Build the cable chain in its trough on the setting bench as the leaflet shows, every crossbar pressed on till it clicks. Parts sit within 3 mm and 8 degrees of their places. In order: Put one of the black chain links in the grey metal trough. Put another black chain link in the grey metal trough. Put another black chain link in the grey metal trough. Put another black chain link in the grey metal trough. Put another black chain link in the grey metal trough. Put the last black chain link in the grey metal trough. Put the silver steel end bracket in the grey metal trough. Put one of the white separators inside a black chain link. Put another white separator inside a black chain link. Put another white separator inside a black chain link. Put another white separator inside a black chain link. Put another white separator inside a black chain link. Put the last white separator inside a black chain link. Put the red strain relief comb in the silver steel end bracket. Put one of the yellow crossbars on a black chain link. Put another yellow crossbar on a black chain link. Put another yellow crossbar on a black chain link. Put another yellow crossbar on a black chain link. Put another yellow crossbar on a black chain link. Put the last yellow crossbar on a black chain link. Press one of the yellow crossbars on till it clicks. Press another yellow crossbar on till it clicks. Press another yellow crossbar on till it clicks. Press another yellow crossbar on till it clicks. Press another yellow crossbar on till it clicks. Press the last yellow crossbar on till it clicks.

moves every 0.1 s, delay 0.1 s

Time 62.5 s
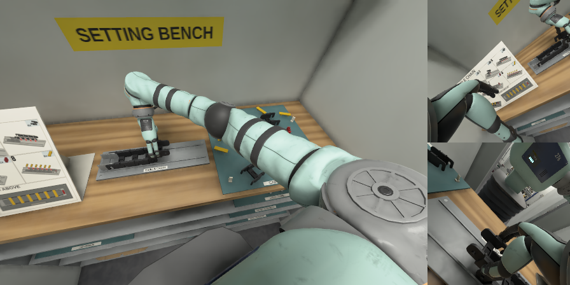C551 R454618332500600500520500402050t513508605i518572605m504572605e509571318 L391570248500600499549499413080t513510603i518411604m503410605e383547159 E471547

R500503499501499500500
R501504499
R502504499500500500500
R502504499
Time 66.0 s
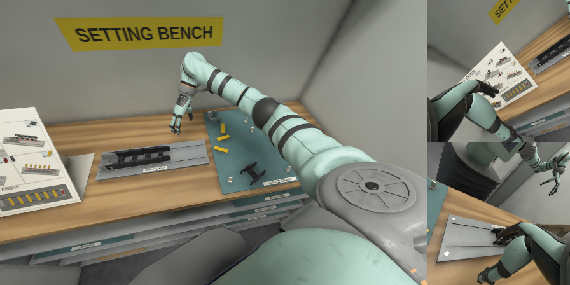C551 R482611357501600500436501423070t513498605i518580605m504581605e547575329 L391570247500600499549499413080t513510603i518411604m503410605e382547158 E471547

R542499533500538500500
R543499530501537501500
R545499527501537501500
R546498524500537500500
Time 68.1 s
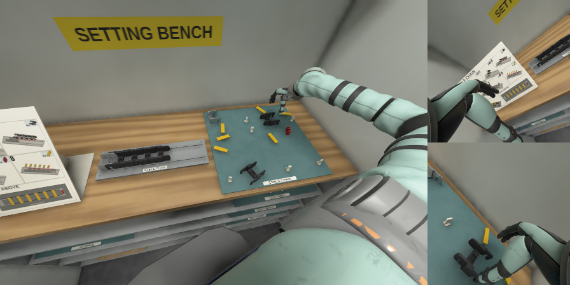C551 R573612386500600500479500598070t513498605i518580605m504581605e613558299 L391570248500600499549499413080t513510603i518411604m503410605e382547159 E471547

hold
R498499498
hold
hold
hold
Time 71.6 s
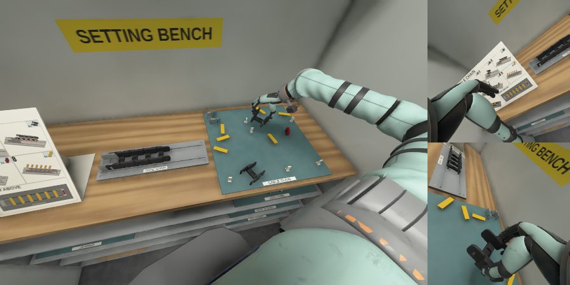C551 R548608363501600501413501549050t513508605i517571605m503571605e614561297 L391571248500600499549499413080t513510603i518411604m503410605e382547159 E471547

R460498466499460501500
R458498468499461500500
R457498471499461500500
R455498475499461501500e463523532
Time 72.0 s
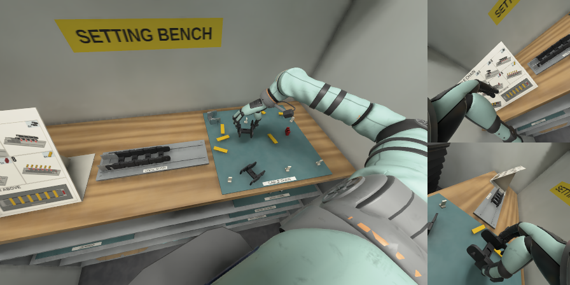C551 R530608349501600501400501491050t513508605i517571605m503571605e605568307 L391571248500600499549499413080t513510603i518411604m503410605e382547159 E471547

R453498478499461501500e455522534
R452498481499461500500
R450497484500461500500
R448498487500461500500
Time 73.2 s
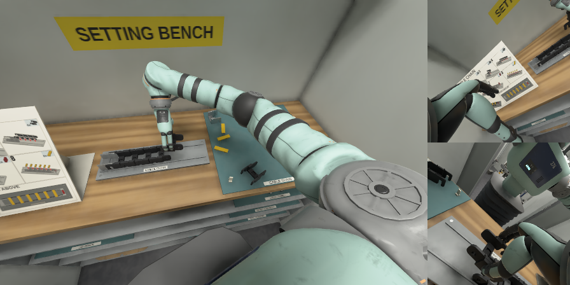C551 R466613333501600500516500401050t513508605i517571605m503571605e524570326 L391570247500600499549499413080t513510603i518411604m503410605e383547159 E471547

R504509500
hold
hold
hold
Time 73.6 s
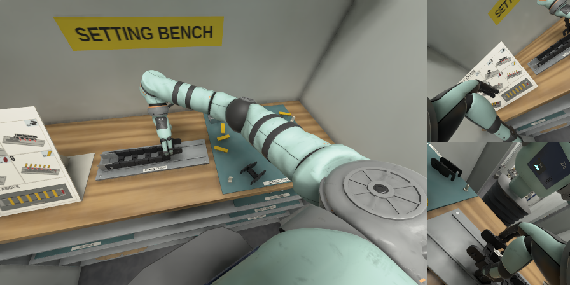C552 R465617333500600500520500402050t512508605i517571605m504571605e523572325 L391570247500600499549499413080t513510603i518411604m503410605e382547158 E471547

hold
hold
R503498501
hold
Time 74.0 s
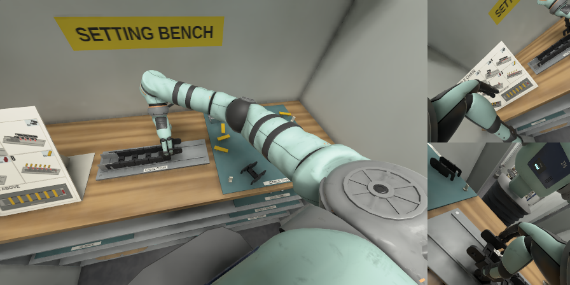C551 R465617334500600501519501402050t512508605i517571605m504571605e523572326 L391570247500600499549499413080t513510603i518411604m503410605e383547159 E471547

hold
hold
R501499499
R501501499500500499500
R502503499500501498500
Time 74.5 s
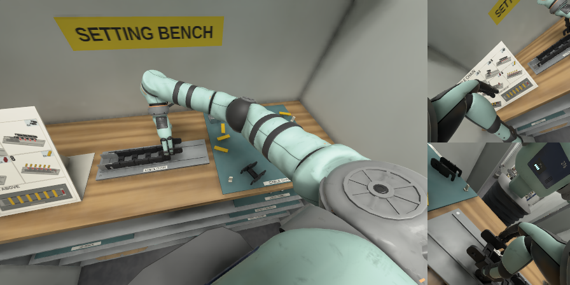C551 R466617334500600501519501402050t512508605i517571605m504571605e523572325 L391570247500600499549499413080t513510603i518411604m503410605e383547158 E471547

R502504499
R501504499
R501504499
R502504500
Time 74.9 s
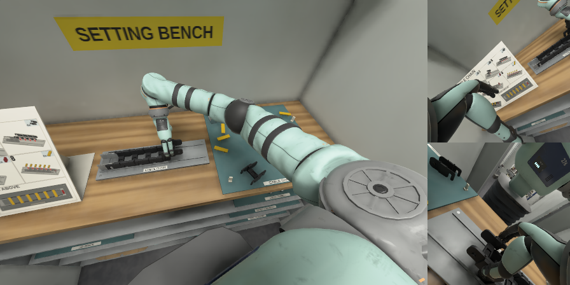C551 R466620334502600501519500402050t512508605i517571605m504571605e522573325 L391570247500600499549499413080t513510603i518411604m503410605e383547158 E471547

R502504500
R501504499
R501504499
R501504499t503531493
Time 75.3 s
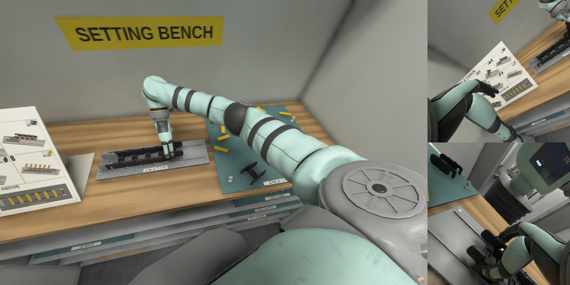C551 R466622334502600500519500402050t512508605i517571605m504571605e522575324 L391570247500600499549499413080t513510603i518411604m503410605e383547158 E471547

R501504500
R502503500
R502503499
R502504499
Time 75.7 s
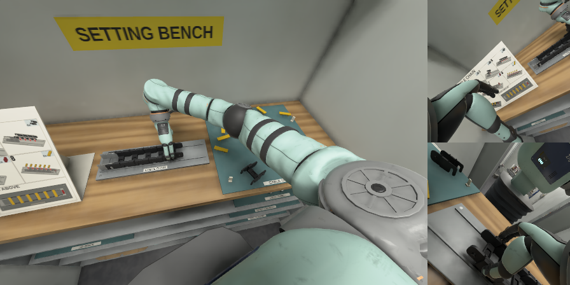C551 R466624334502600500518500402050t512508604i517571605m504571605e521576323 L391570247500600499549499413080t513510603i518411604m503410605e383547158 E471547

R501505499
R501504499
R502502500
R502501500
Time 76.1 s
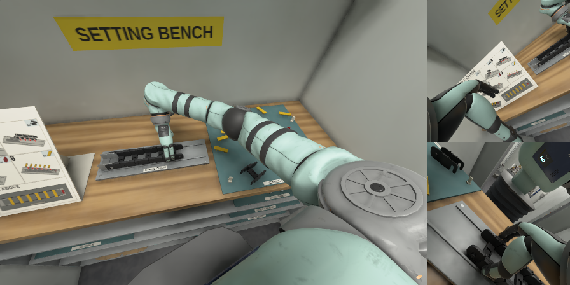C551 R466627334502600501518500402050t512508604i517571605m504571605e521577323 L391570247500600499549499413080t513510603i518411604m503410605e382547159 E471547

R502501500501500500500
hold
Rt504530494i500480497m499490499
Rt503526496i500483498m500491499
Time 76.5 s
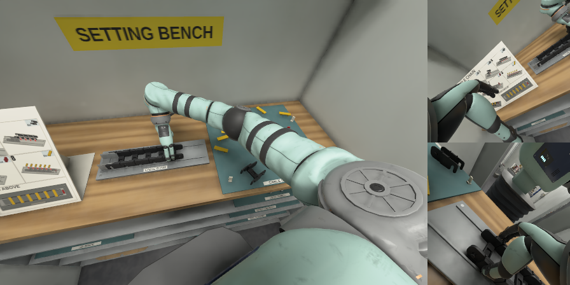C551 R466627334502600501518501402051t512507604i518571605m503571605e521577323 L391570248500600499549499413080t513510603i518411604m503410605e382547159 E471547

Rt501511500i500493500m500496500
R502500500t500499500i499500500m501500500
Rt500499500i500501500m500501500
R502499500t500499500i500502500m500502500
R501498500t500499500i500502500m500502500
R501496500t500496500i500504500m500504500
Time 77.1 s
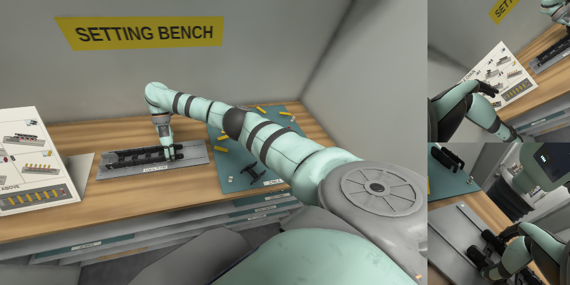C551 R466627334502600501518501402056t512504604i518573605m504573605e521577323 L391570248500600499549499413080t513510603i518411604m503410605e383547159 E471547

R502487499t500491499i500509500m500509500
R503477499t501493500
R511470503499498500500t501496500i500503500m500504500
R522468507499495500500t501500500
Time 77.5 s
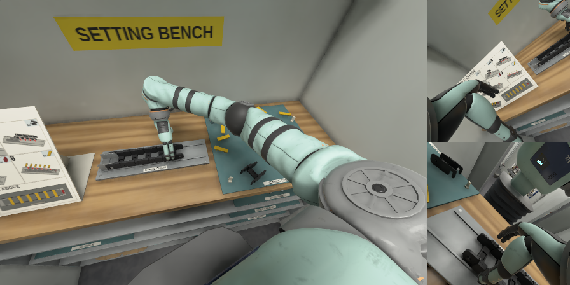C551 R468618334502600501520501402072t512497604i518581605m504582605e524572326 L391570247500600499549499413080t513510603i518411604m503410605e383547159 E471547

R539478511500493500500i500499500m500499500e534479516
R555491514500492501500t500501500e547481516
R564498505499491500500e557486511
R566499492498489500500e559485506
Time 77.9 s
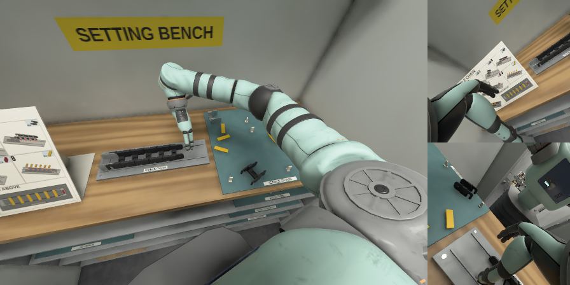C551 R489613338501600502532502405070t513498604i518580605m504581605e545565332 L391570247500600499549499413080t513510603i518411604m503410605e383547158 E471547

R563499480498489500500e558487501
R560499473499490499500
R559500470498490499500
R558499469498490499500
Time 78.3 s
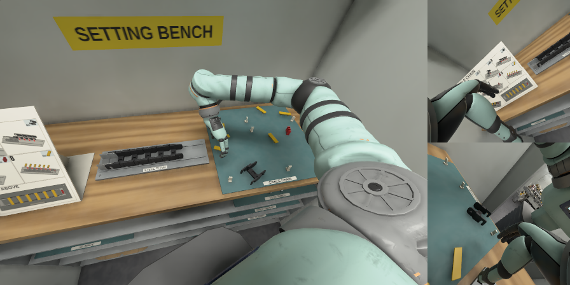C552 R512612330500600502545502411070t513498604i518580605m504581605e565561331 L391570247500600499549499413080t513510603i518411604m503410605e382547158 E471547

R555499470498491499500
R550500472498492499500
R539500478499495499500
R528499484499497500500
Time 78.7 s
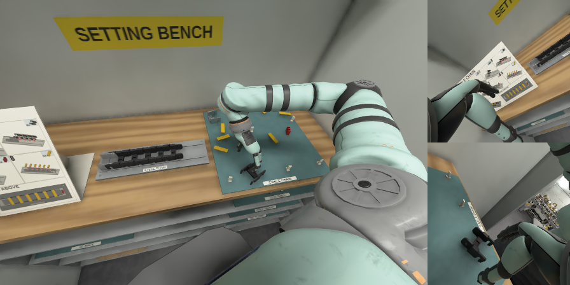C551 R536613316500600501556501417070t513498604i518580605m504581605e590556322 L391570248500600499549499413080t513510603i518411604m503410605e382547159 E471547

R516499491
R505499496499499499500
R501499499
hold
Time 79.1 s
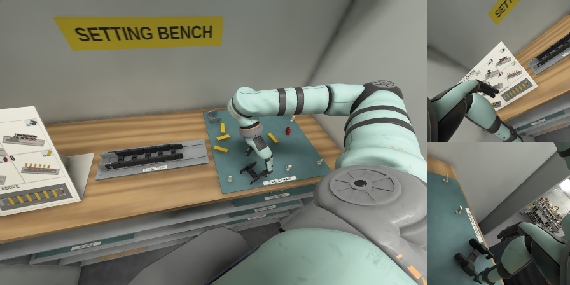C551 R540613314500600500558500418070t513498604i518580605m504581605e593554320 L391570248500600499549499413080t513510603i518411604m503410605e382547159 E471547

hold
R502507499
R503517500
R503522500
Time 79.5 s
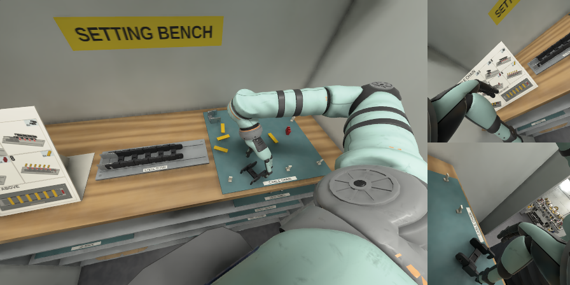C551 R540615314500600500558500418070t513498604i518580605m504581605e593555320 L391570248500600499549499413080t513510603i518411604m503410605e382547159 E471547

R502521500
R501518500e499518497
R500515499
R501510499
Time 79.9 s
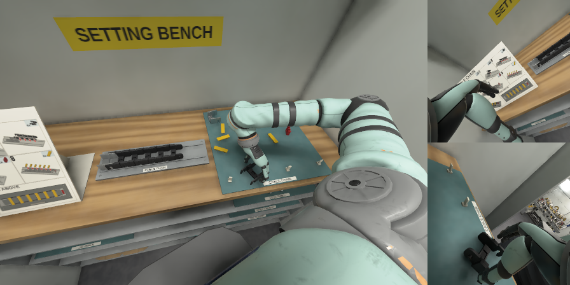C551 R541626314500600500558499418070t513498604i518580605m504581605e593565319 L391570248500600499549499413080t513510603i518411604m503410605e382547159 E471547

R501505499
R500502499
hold
hold
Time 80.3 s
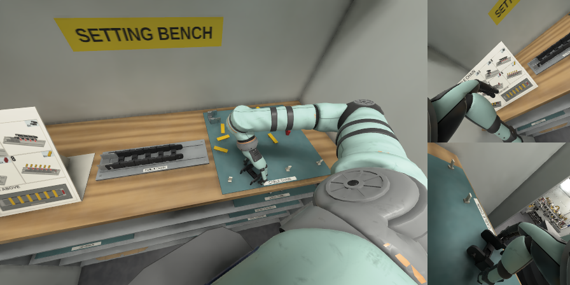C551 R541628314500600500558500418070t513498604i518580605m504581605e592566319 L391570248500600499549499413080t513510603i518411604m503410605e382547159 E471547

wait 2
Rt500505500i500496500m500496500
Rt500511500i500490500m500490500
Rt500513500i500489500m500488500
Rt500507500i500494500m500492500
Rt500508500i500497500m500499500
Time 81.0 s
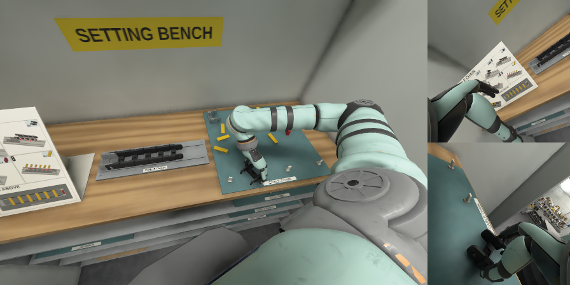C551 R541628314500600500558500418054t513506604i518572605m504573605e593566319 L391570248500600499549499413080t513510603i518411604m503410605e382547159 E471547

Rt501521498i500489499m500496499
Rt502534493i500481497m500491498
Rt502534492i499479497m500489498
R501494499t503535491i499476496m500486497
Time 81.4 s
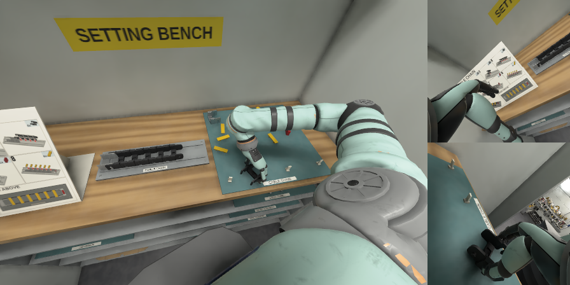C551 R541628314500600500558500418051t513509604i518572605m504573605e593566319 L391570248500600499549499413080t513510603i518411604m503410605e382547159 E471547

R501483499
R499471499
R495459498500502500500
R483459495500505500500
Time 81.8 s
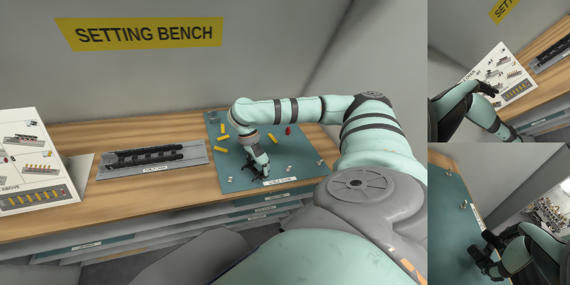C551 R540616314500600501557500418050t513509605i517572605m503572605e593557320 L391570248500600499549499413080t513510603i518411604m503410605e382547159 E471547

R461477489500508500500t502533492i500477497m500487498
R444493491499509500500
R438499503499510500500t502531493i500478497m501488498
R439499516500511501500i500479497
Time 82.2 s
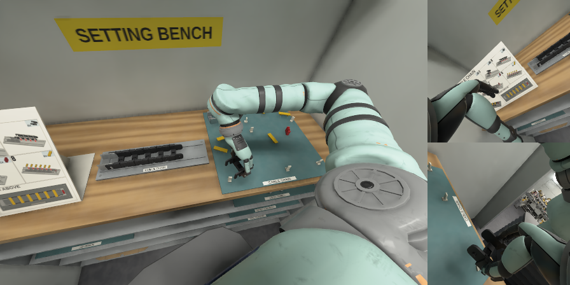C551 R518610313501600500546500411050t513509605i518572605m503572605e575560329 L391570248500600499549499413080t513510603i518411604m503410605e382547159 E471547

R442498526500512501500
R445499531501512501500m500488498
R447499533501511501500
R449500533501510501500
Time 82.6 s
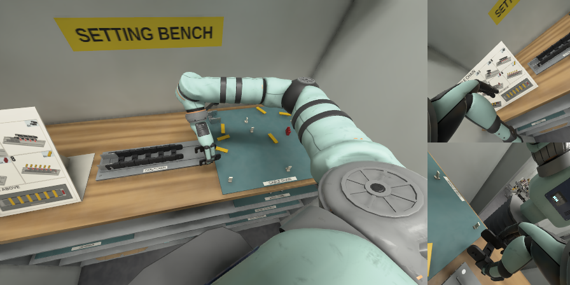C551 R493610326501600499530499404050t513509605i518572605m504572605e553561333 L391570248500600499549499413080t513510603i518411604m503410605e382547158 E471547

R453504531501508501500
R464509523502506501500
R482515511502504501500
R496516503
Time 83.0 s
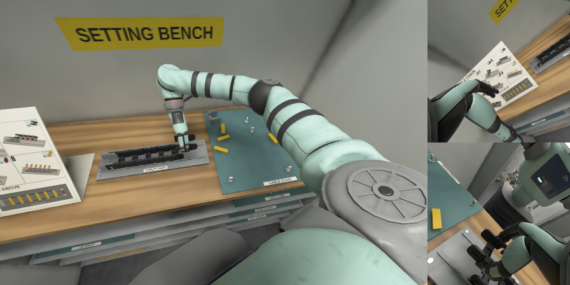C551 R478615336502600499520499402050t513509605i518572605m504572605e536563331 L391571247500600499549499413080t513510603i518411604m503410605e383547158 E471547

R502509500501501502500
hold
R501500500
hold
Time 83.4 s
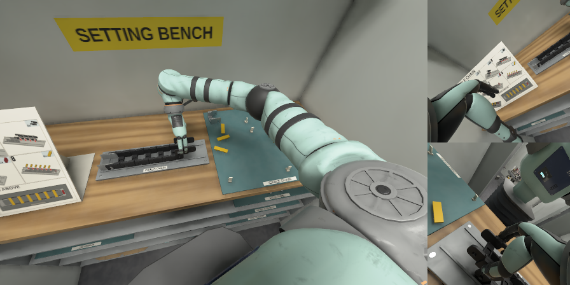C551 R477617336500600500520500402050t513509605i518572605m504572605e536566331 L391570247500600499549499413080t513510603i518411604m503410605e382547158 E471547

hold
hold
R502501500501501499500
R502503500
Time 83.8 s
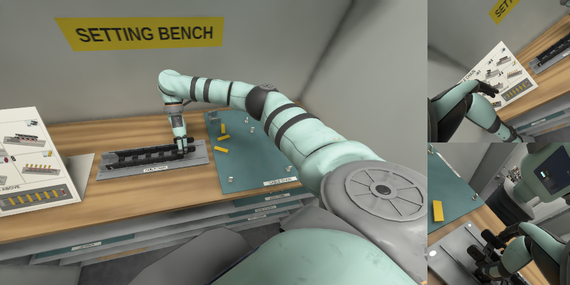C551 R477618336500600501519500402050t513509605i518572605m504572605e536566331 L391570247500600499549499413080t513510603i518411604m503410605e383547158 E471547

R501504500
R501504500
R501504499
R501504499
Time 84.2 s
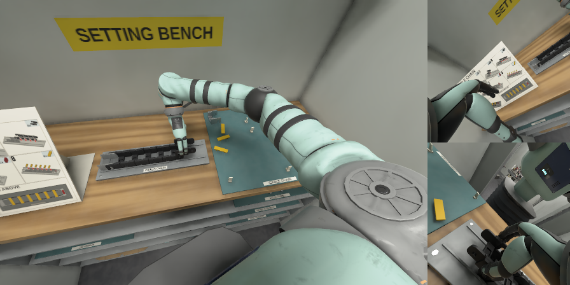C551 R477620336501600501519501402050t513509605i518572605m504572605e535567331 L391570247500600499549499413080t513510603i518411604m503410605e382547158 E471547

R502504499
R502504500
R501504500
R501504500
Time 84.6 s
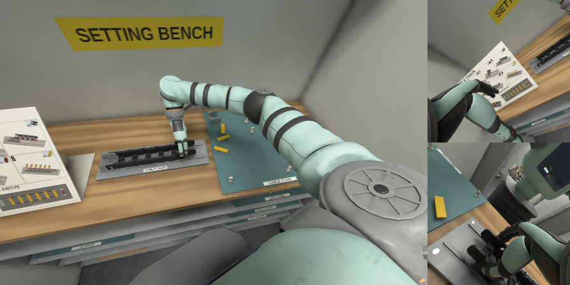C551 R477623336501600501519501402050t513509605i518572605m504572605e535569330 L391570247500600499549499413080t513510603i518411604m503410605e382547158 E471547

R501504499
R501504499
R502504499
R502504499
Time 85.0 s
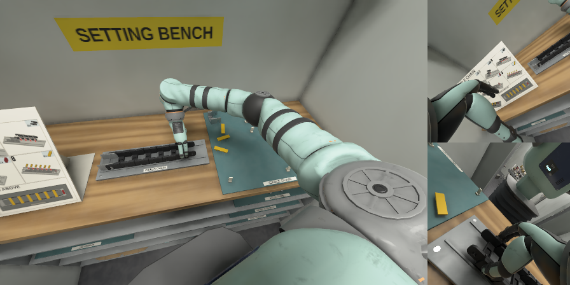C551 R477625336501600501519501402050t513509605i518572605m504572605e535570329 L391570247500600499549499413080t513510603i518411604m503410605e382547158 E471547

R501504500
R501504500
hold
hold
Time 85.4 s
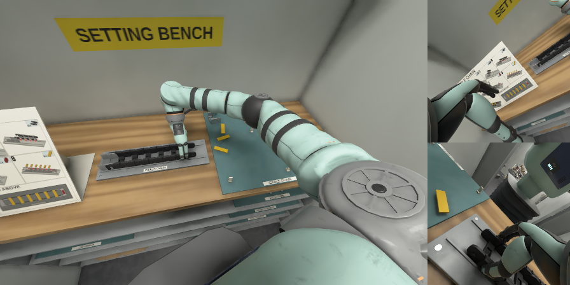C551 R477627337501600501519501402050t513509605i518571605m504572605e534571329 L391570248500600499549499413080t513510603i518411604m503410605e382547159 E471547

hold
Rt502524496i499484498m500491499
R501500499t501508500i500495500m500497500
Rt500499500i500501500m500501500
R501499500t500499500
Rt500499500i500502500m500502500
R501496499t500499500i500502500m500502500
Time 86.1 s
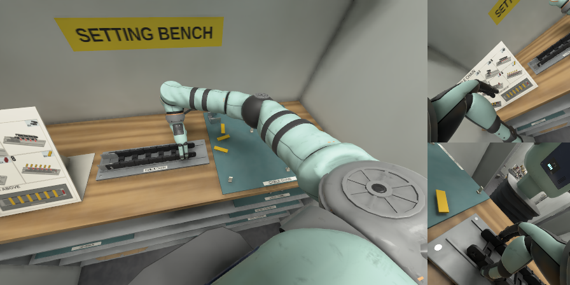C551 R477627337501600501519501402055t513506605i518573605m504574605e534571329 L391570248500600499549499413080t513510603i518411604m503410605e382547159 E471547

R502485499500501500500t500494499i500506500m500506500
R502474500500504500500t500490499i500510500m500510500
R506469501500515500500t500492500i500507500m500507500
R511469502500528500500t500496500i499501500m500502500
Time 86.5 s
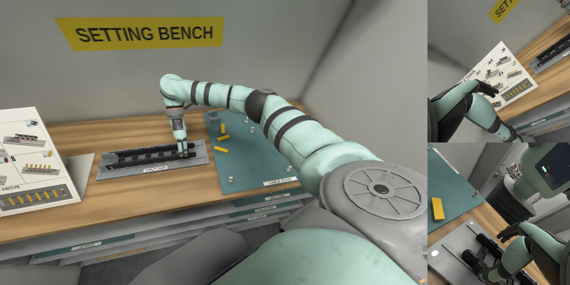C551 R478619336501600501513501401070t513499604i518582606m504582605e536568330 L391570247500600499549499413080t513510603i518411604m503410605e383547158 E471547

R521480505499535500500t500500501m500498500e546499504
R529493509499538500500t500501500e554505499
R531499510499539501500
R530499510500538501500t500501500
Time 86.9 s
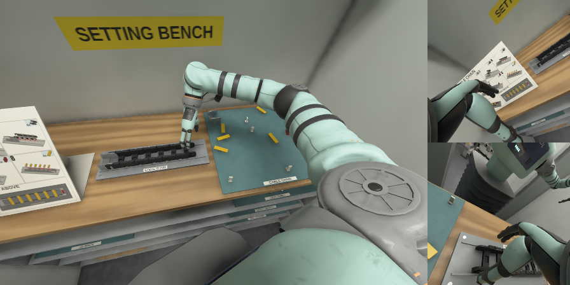C552 R488612340501600500453501412070t513498605i517581606m504581605e562566331 L391570247500600499549499413080t513510603i518411604m503410605e382547158 E471547

R527499512500538500500
R523499514499538500500
R518499518500537501500
R514499521500538501500
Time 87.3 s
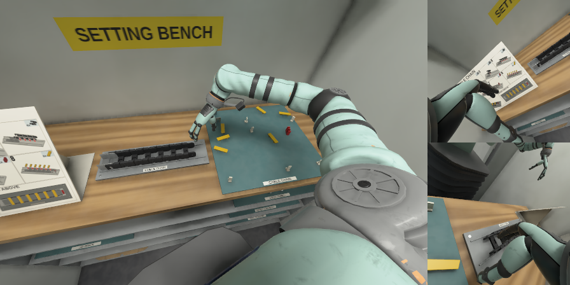C551 R498613347501600500412501453070t513498605i517581606m504581605e580564326 L391570247500600499549499413080t513510603i518411604m503410605e382547159 E471547

R510499523500538501500
R507499524501538500500
R505499525501538500500
R504498525501538501500
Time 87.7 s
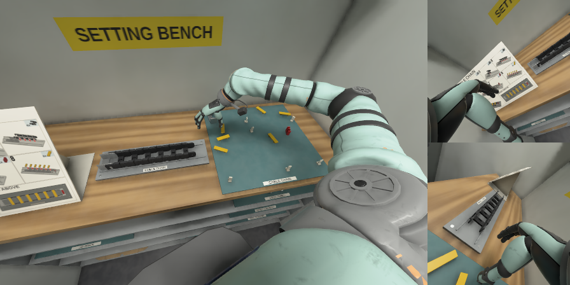C551 R501613356501600499400501503070t513498605i517581606m504581605e587561323 L391570248500600499549499413080t513510603i518411604m503410605e382547158 E471547

R503498526501538500500
R502498527501538500500
R502499529501538500500
R503499530501537500500
